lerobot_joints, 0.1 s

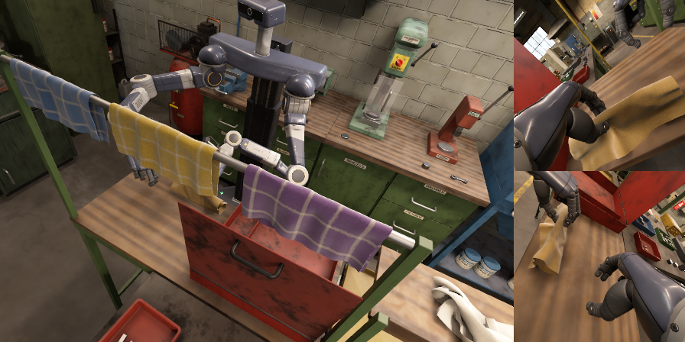R joints 40 79 -80 67 102 -68 -47, 584 -155 104, 0 0 -100, 37 93 0, 47, tips 15 16 124, 23 78 125, 7 78 125, -10 40 66, -22 39 60. L joints 29 42 -89 111 -11 -84 67, 495 25 63, 38 -1 -93, -93 3 -38, 11, tips 15 -32 124, 24 -57 125, 8 -58 125, -10 -43 56, -22 -42 51. Torso joints 559. Base. Camera 1132 448 873, -71 -24 -66, -44 89 15
{"right_j1.pos": 39.9, "right_j2.pos": 79.3, "right_j3.pos": -79.6, "right_j4.pos": 67.5, "right_j5.pos": 102.1, "right_j6.pos": -68.2, "right_j7.pos": -46.5, "right_grip.pos": 49, "right_thumb_x.pos": 14.8, "right_thumb_y.pos": 15.8, "right_thumb_z.pos": 124.1, "right_index_x.pos": 23.5, "right_index_y.pos": 78.3, "right_index_z.pos": 125.1, "right_middle_x.pos": 6.5, "right_middle_y.pos": 78.1, "right_middle_z.pos": 125.3, "right_ring_x.pos": -10.0, "right_ring_y.pos": 40.1, "right_ring_z.pos": 66.0, "right_little_x.pos": -21.5, "right_little_y.pos": 39.0, "right_little_z.pos": 59.7, "left_j1.pos": 29.0, "left_j2.pos": 42.1, "left_j3.pos": -88.8, "left_j4.pos": 110.7, "left_j5.pos": -11.3, "left_j6.pos": -83.7, "left_j7.pos": 67.2, "left_grip.pos": 11, "left_thumb_x.pos": 15.2, "left_thumb_y.pos": -31.9, "left_thumb_z.pos": 124.0, "left_index_x.pos": 23.9, "left_index_y.pos": -57.2, "left_index_z.pos": 124.5, "left_middle_x.pos": 8.5, "left_middle_y.pos": -58.0, "left_middle_z.pos": 125.1, "left_ring_x.pos": -10.1, "left_ring_y.pos": -42.7, "left_ring_z.pos": 55.8, "left_little_x.pos": -21.9, "left_little_y.pos": -41.5, "left_little_z.pos": 51.0, "t1.pos": 559.0, "forward.pos": 0.0, "left.pos": 0.0, "turn_left.pos": 0.0}

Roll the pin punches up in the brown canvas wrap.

{"right_j1.pos": 40.0, "right_j2.pos": 79.3, "right_j3.pos": -79.6, "right_j4.pos": 67.5, "right_j5.pos": 102.1, "right_j6.pos": -68.2, "right_j7.pos": -46.5, "right_grip.pos": 50, "right_thumb_x.pos": 14.6, "right_thumb_y.pos": 15.8, "right_thumb_z.pos": 124.1, "right_index_x.pos": 23.7, "right_index_y.pos": 77.9, "right_index_z.pos": 124.9, "right_middle_x.pos": 6.6, "right_middle_y.pos": 78.0, "right_middle_z.pos": 125.3, "right_ring_x.pos": -10.3, "right_ring_y.pos": 40.2, "right_ring_z.pos": 66.2, "right_little_x.pos": -21.3, "right_little_y.pos": 39.1, "right_little_z.pos": 59.7, "left_j1.pos": 28.8, "left_j2.pos": 42.3, "left_j3.pos": -88.4, "left_j4.pos": 110.7, "left_j5.pos": -11.0, "left_j6.pos": -83.8, "left_j7.pos": 67.0, "left_grip.pos": 0, "left_thumb_x.pos": 18.2, "left_thumb_y.pos": -63.4, "left_thumb_z.pos": 110.8, "left_index_x.pos": 20.9, "left_index_y.pos": -44.4, "left_index_z.pos": 119.8, "left_middle_x.pos": 5.4, "left_middle_y.pos": -42.2, "left_middle_z.pos": 117.3, "left_ring_x.pos": -10.2, "left_ring_y.pos": -42.9, "left_ring_z.pos": 55.6, "left_little_x.pos": -21.5, "left_little_y.pos": -41.5, "left_little_z.pos": 50.9, "t1.pos": 559.1, "forward.pos": 0.1, "left.pos": 0.0, "turn_left.pos": 0.0}
